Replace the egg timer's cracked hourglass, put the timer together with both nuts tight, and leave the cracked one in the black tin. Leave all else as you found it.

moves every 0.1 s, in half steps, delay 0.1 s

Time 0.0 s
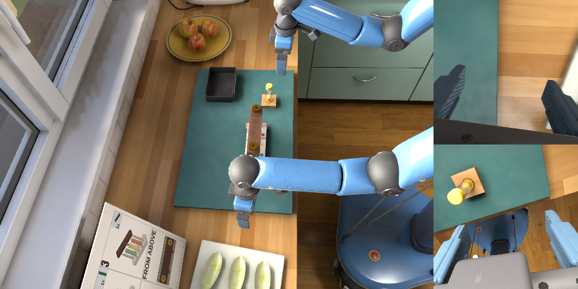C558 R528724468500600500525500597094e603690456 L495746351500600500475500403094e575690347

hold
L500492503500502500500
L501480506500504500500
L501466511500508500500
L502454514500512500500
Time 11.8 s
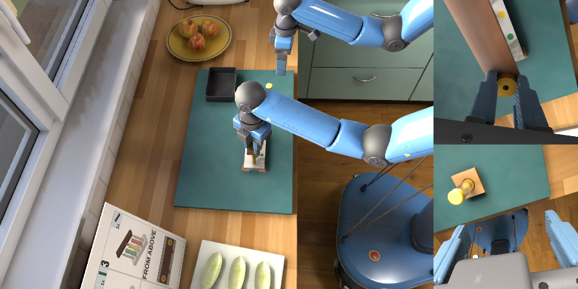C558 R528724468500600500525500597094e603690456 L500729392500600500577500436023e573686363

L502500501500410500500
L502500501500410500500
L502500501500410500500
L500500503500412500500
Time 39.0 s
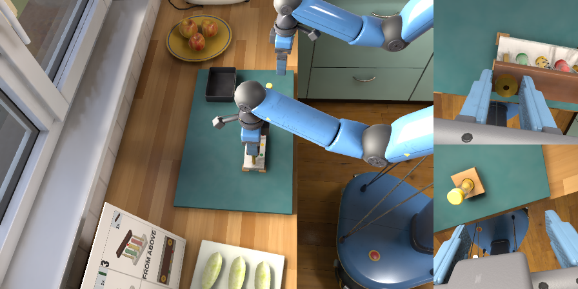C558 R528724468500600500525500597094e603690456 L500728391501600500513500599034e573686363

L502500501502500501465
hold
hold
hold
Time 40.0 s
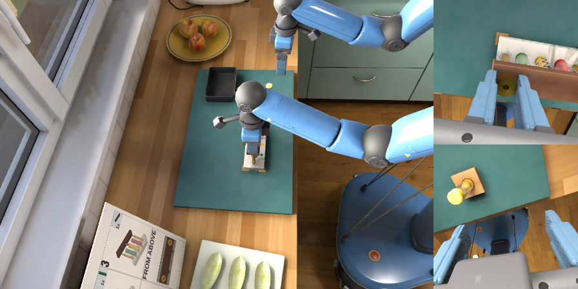C558 R528724468500600500525500597094e603690456 L500728392500600500513500599024e573687363

L500498500500456500500
L500498500500444500500
L500498500498428499500
L500498500498418499500
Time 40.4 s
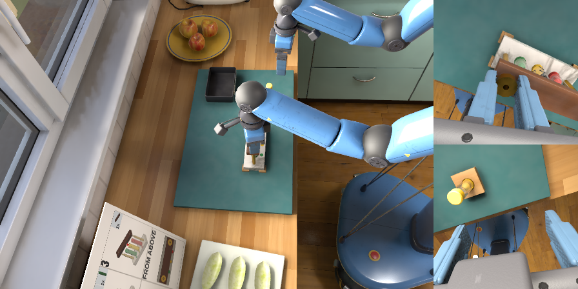C558 R528724468500600500525500597094e603690456 L500728392500600500481500598024e573687363

L501498498500414500500
L501498498500412500500
L501498498498412499500
L501498498500412500500
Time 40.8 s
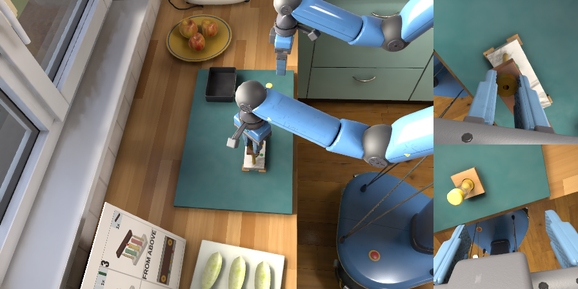C558 R528724468500600500525500597094e603690456 L500728392500600500431500573024e573687363

L501498498500412500500
L501498498498412499500
L501498498500412500500
L501498498500412500500
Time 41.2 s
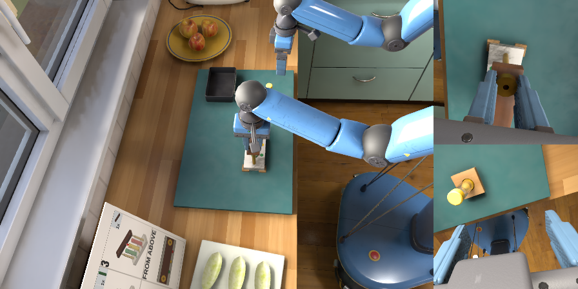C558 R528724468500600500525500597094e603690456 L500728392500600500400500505024e573686363

L501496498500412500500
L501496498500412500500
L502496497500412500500
L504496498500412500500
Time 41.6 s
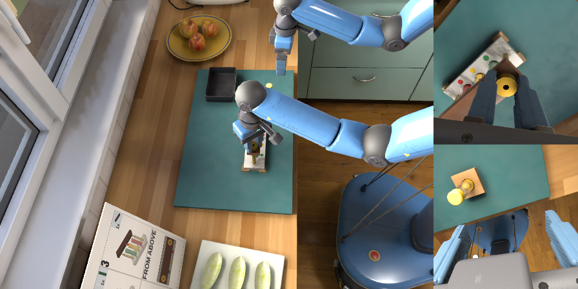C558 R528724468500600500525500597094e603690456 L500728392500600500419500442024e573687363

L503496500501412498500
L503496500501412498500
L503496500500412500500
L502496501500412500500
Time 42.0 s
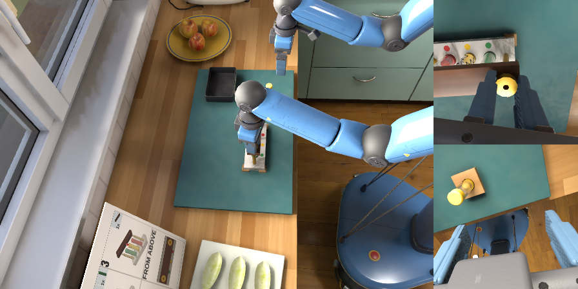C558 R528724468500600500525500597094e603690456 L500728392500600500473500404024e573686363

L502496501500412500500
L502496501500412500500
L502496501500412500500
L503496502500412500500
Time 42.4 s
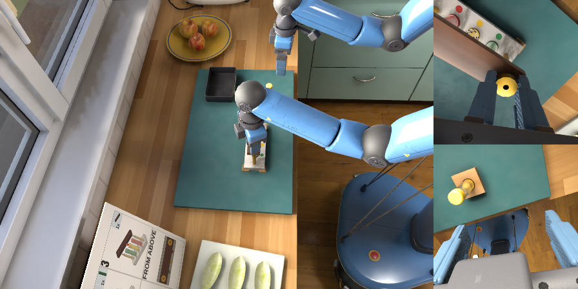C558 R528724468500600500525500597094e603690456 L500728391500600500539500408024e573686363

L503496502500412500500
L503496502502414501500
L503496502502412501500
L502496501500412500500
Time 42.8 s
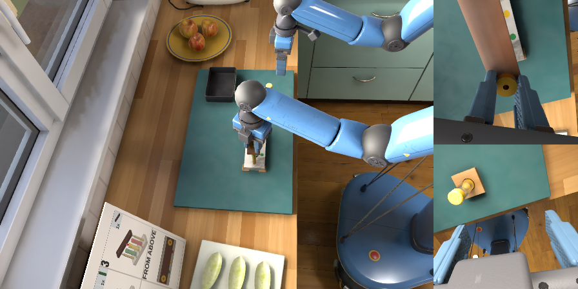C558 R528724468500600500525500597094e603690456 L500728392500600500584500445024e573686363

L500496503500412500500
L499496502502412501500
L500496500502412501500
L500496500500414500500
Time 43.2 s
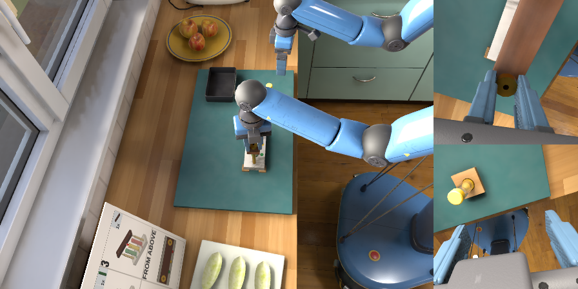C558 R528724468500600500525500597094e603690456 L500728392500600499600500509024e573686363

L502496501500424500500
L502496501500436500500
L501496498500450500500
L501496498500466500500
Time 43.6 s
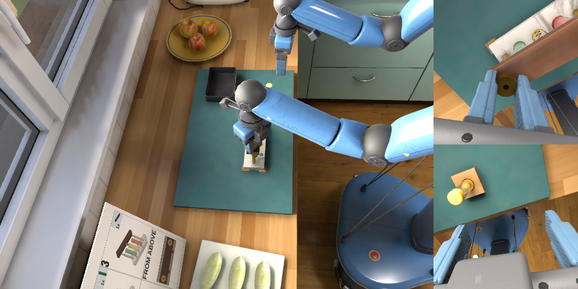C558 R528724468500600500525500597094e603690456 L500728392500600500573500569024e573686363

L501496498500482500500
hold
hold
L501498498
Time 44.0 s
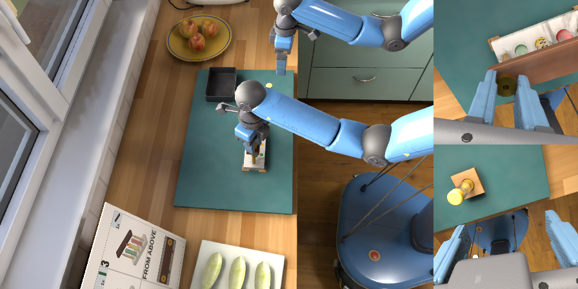C558 R528724468500600500525500597094e603690456 L500728392500600500560500580024e573686363

hold
L501498498
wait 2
L500498500500500500515
L500498500500500500511
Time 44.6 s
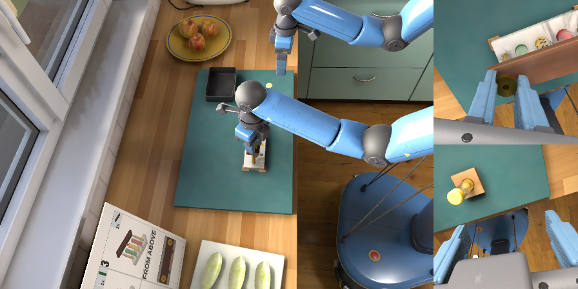C558 R528724468500600500525500597094e603690456 L500728392500600500560500580024e573686363

hold
hold
hold
hold
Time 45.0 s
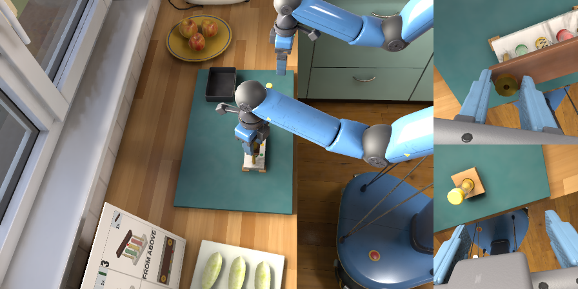C558 R528724468500600500525500597094e603690456 L500728391500600500560500580035e573686363

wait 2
L501500498500516500500
L501500498500534500500
L500498500500552500500
L502498501500568500500
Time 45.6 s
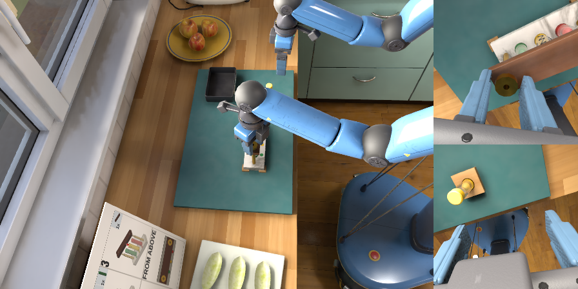C558 R528724468500600500525500597094e603690456 L500728391500600500570500571035e573686363

L502500501500586500500
L502500501500600500500
L500500500500606500500
L500500500500608500500
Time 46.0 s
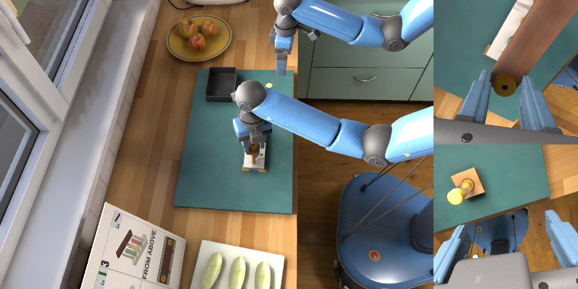C558 R528724468500600500525500597094e603690456 L500728392500600500599500516035e573686363

L500500500500606500500
L500500500500606500500
L500500500500606500500
L500498500500606500500
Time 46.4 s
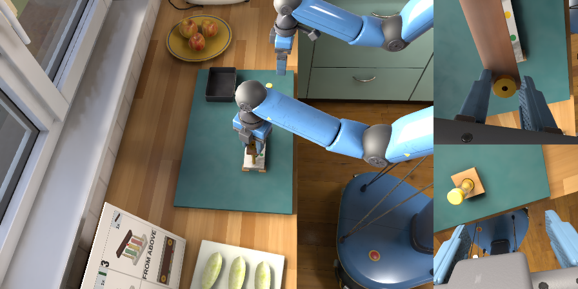C558 R528724468500600500525500597094e603690456 L500728392500600500585500447035e573686363

L501498498500606500500
L501500498500608500500
L501500498500608500500
L500498500500606500500
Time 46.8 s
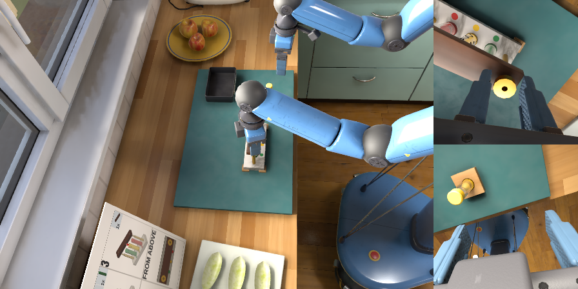C558 R528724468500600500525500597094e603690456 L500728392500600500520500402035e573687363

L502498501500606500500
L502498501500606500500
L502500501500606500500
L502500501500608500500
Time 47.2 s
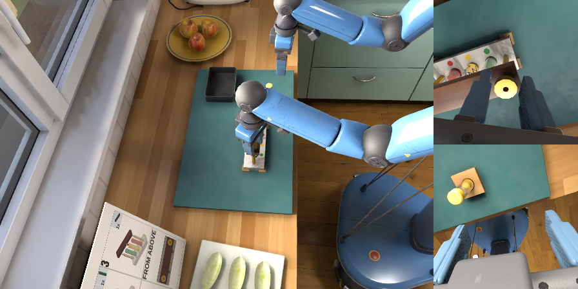C558 R528724468500600500525500597094e603690456 L501728392500600501434501425035e573687363

L500500500500608500500
L500498500499606502500
L501498498499606502500
L501500498500606500500
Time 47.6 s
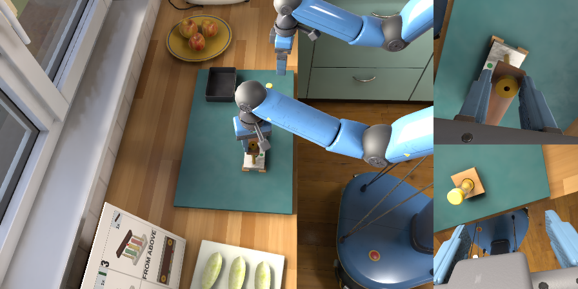C558 R528724468500600500525500597094e603690456 L501728392500600500401500487035e573686363

L501500498500606500500
L500498500500606500500
L500498500500606500500
L500500500500606500500
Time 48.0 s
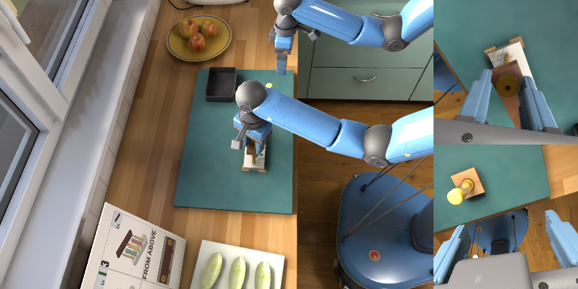C558 R528724468500600500525500597094e603690456 L501728391500600500429500570035e573687363

L500500500500594500500
L500500500500578500500
L500498500500560500500
L500498500500542500500
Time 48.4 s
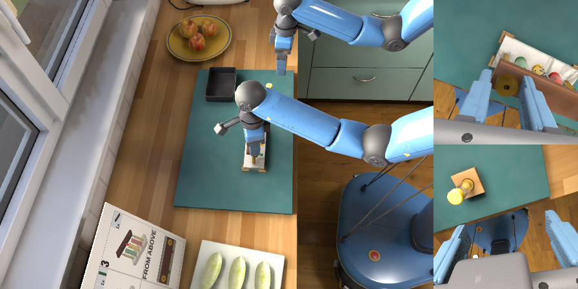C558 R528724468500600500525500597094e603690456 L500728391500600500486500599035e573686363

L500500500500522500500
L501500498
hold
hold
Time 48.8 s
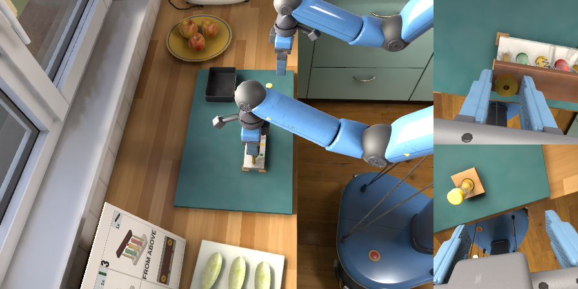C558 R528724468500600500525500597094e603690456 L500728392500600500513500599035e573686363

L502500501500500500465
hold
hold
hold
hold
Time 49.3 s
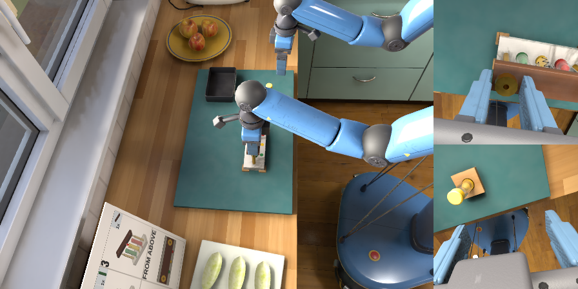C558 R528724468500600500525500597094e603690456 L500728392500600500513500599035e573686363

hold
hold
hold
L500498500500486500500
L500498500500472500500
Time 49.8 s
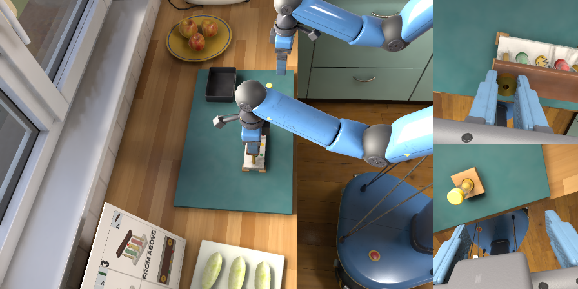C558 R528724468500600500525500597094e603690456 L500728392500600500511500599023e573686363

L500498500500456500500
L500498500500442500500
L500498500500428500500
L500498500500418500500
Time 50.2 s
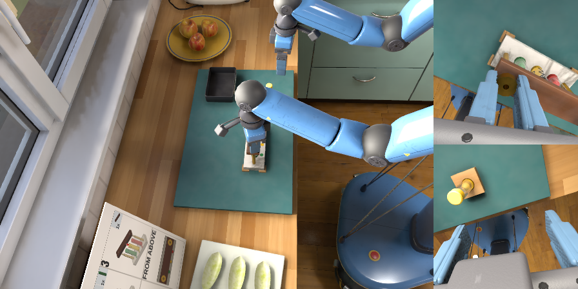C558 R528724468500600500525500597094e603690456 L500728392501600500473500596023e573686363

L498498499499414502500
L500498497499412502500
L500498497500412500500
L500498497500412500500
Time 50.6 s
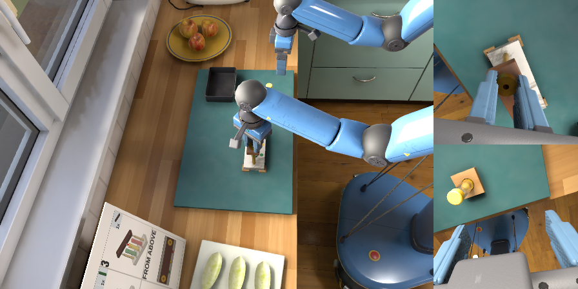C558 R528724468500600500525500597094e603690456 L500728392500600500420500560023e573686363

L500498497500412500500
L501498498500412500500
L502498497500412500500
L502498497500412500500
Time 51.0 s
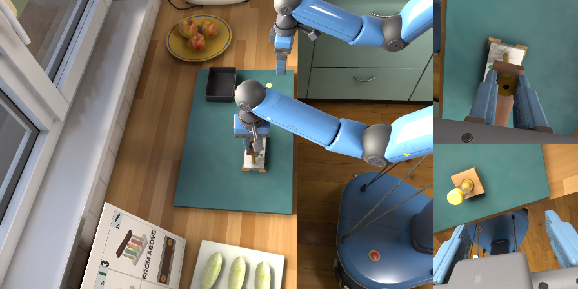C558 R528724468500600500525500597094e603690456 L500728392500600500400500496023e573686363

L502498497500412500500
L503498500500412500500
L503498500498412499500
L503498500498414499500
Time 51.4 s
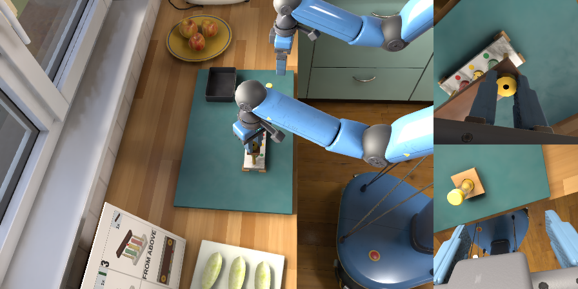C558 R528724468500600500525500597094e603690456 L500728392500600500424500435023e573687363

L504498498500412500500
L504498498500412500500
L503498500501412498500
L503498500501412498500
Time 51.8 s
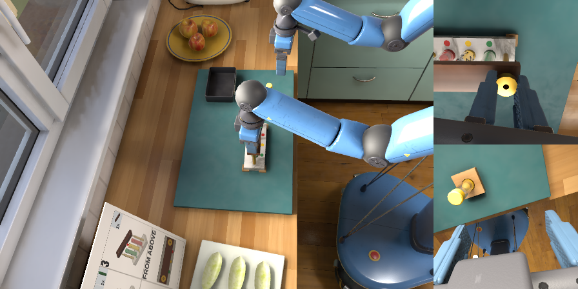C558 R528724468500600500525500597094e603690456 L500728392500600500481500402023e573687363

L503498500500412500500
L502498501500414500500
L502498501500412500500
L502498501500412500500
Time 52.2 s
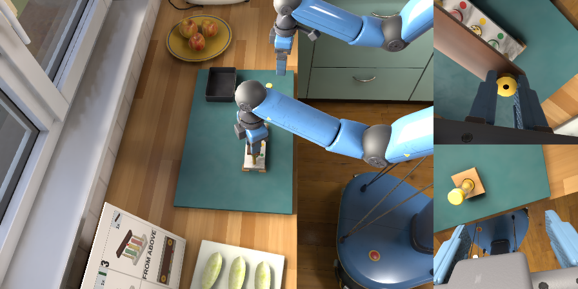C558 R528724468500600500525500597094e603690456 L500728391500600500547500412023e573686363

L502498501500412500500
L502496501500412500500
L502496501502414501500
L500498503502414501500
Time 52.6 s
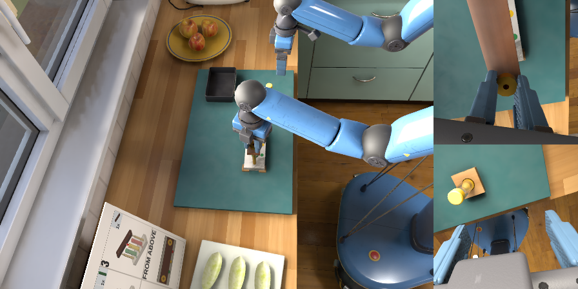C558 R528724468500600500525500597094e603690456 L500727391500600499592500460023e573686363

L500500503500412500500
L502498501500412500500
L500498500500412500500
L500500500500414500500
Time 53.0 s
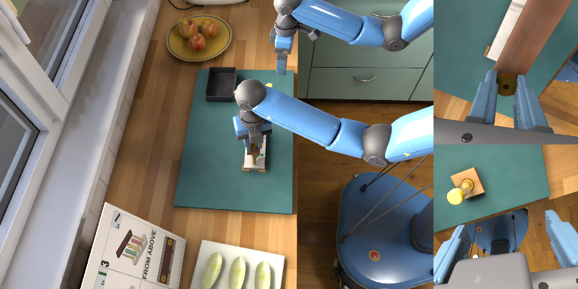C558 R528724468500600500525500597094e603690456 L500727392500600500597500526023e573686363

L500500500500424500500
L500498500500436500500
L500498500500450500500
L500500500500466500500
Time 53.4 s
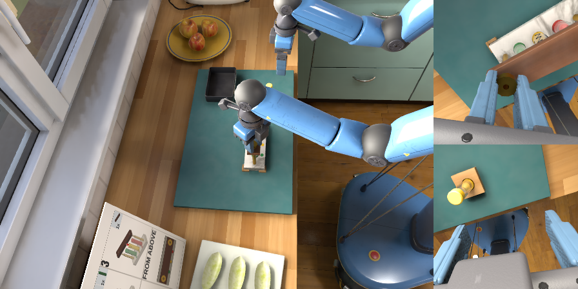C558 R528724468500600500525500597094e603690456 L500727392500600500569500572023e573686363

L500500500500482500500
hold
hold
L500496500
L500494500
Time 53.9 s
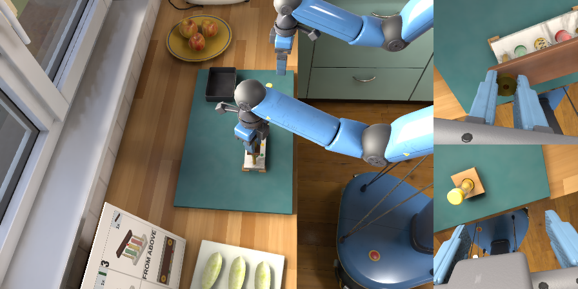C558 R528724468500600500525500597094e603690456 L500727392500600500560500580023e573686363

L500494500
L503494500
hold
L500498500
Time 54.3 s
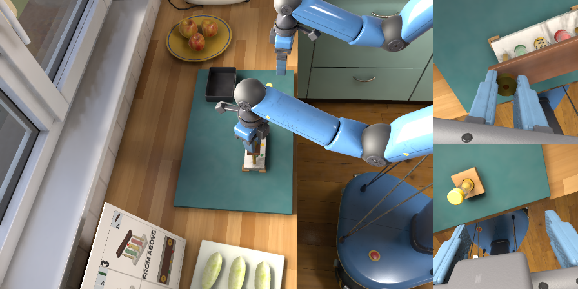C558 R528724468500600500525500597094e603690456 L500727392500600500560500580023e573686363

hold
hold
L497490498
L493480492
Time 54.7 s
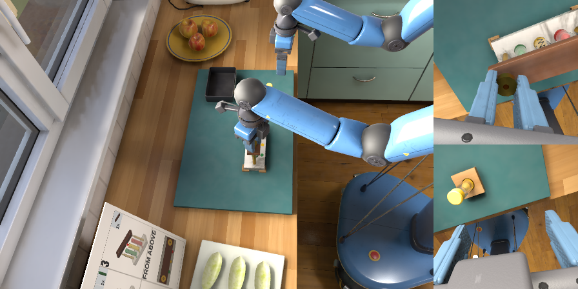C558 R528724468500600500525500597094e603690456 L500726392500600500560500580023e573686363

L478482483
L463490473
L450496463
L441500459
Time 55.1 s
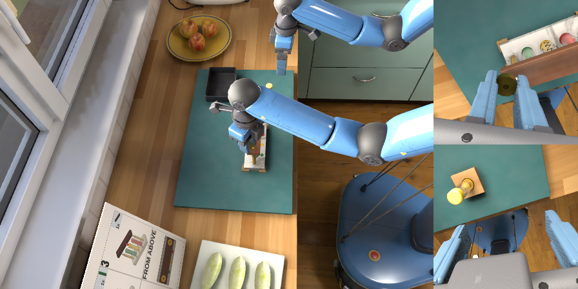C558 R528724468500600500525500597094e603690456 L495723388500600500560500580023e569683363

L439506458
L445514460
L453530466
L463544473
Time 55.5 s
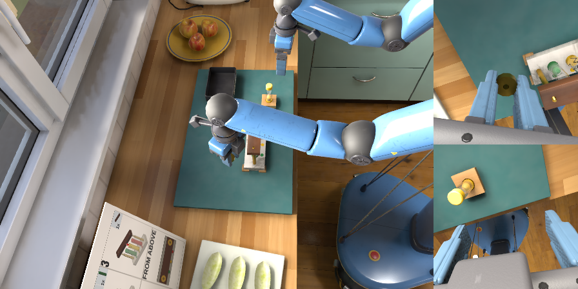C558 R528724468500600500525500597094e603690456 L484724380501600500560500580023e559676360

L477556484
L488564493
L494568498
L497568498
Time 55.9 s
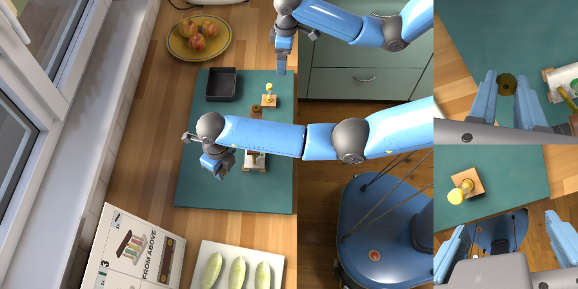C558 R528724468500600500525500597094e603690456 L477737375501600500560500580023e554671358

L498562499
L497554500
L497542500
L500528500e469452507
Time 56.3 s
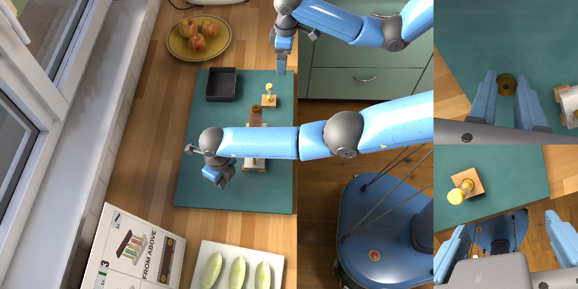C558 R528724468500600500525500597094e603690456 L476750374501600500560500580023e549664359

L503512500e488478503
hold
hold
hold
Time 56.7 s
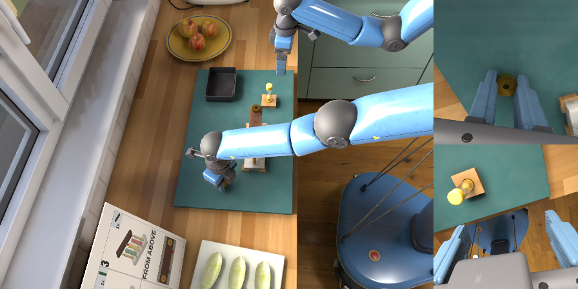C558 R528724468500600500525500597094e603691456 L476755374500600500560500580023e544657360

hold
hold
L504502495e522534494
L512502491
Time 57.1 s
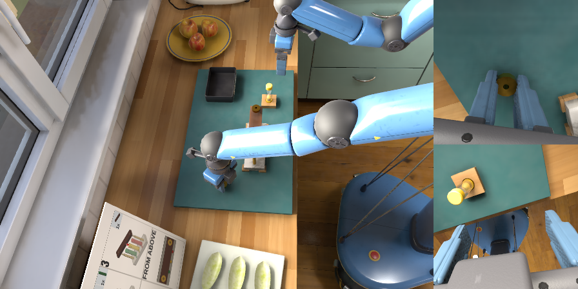C558 R528724468500600500525500597094e603691456 L476755374500600500560500580023e545657360

L518502486
L521500483
L523502480
L522504482
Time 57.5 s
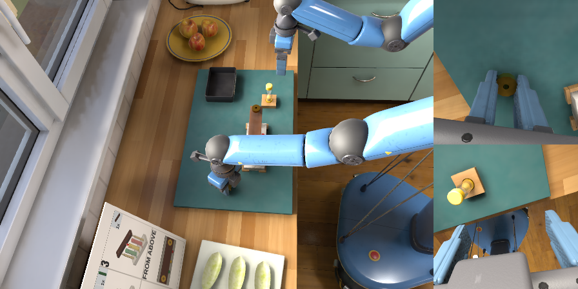C558 R528724468500600500525500597094e603691456 L480755371500600500560500580023e554671357

L517504488
L512502491
L507502495
hold
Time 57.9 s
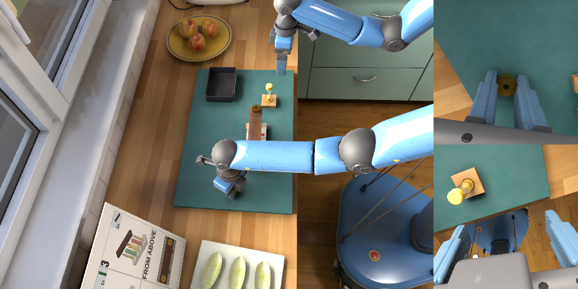C558 R528724468500600500525500597094e603691456 L483756368500600500560500580023e559677355

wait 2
L500500500
L500502500
L502504501
L502504501
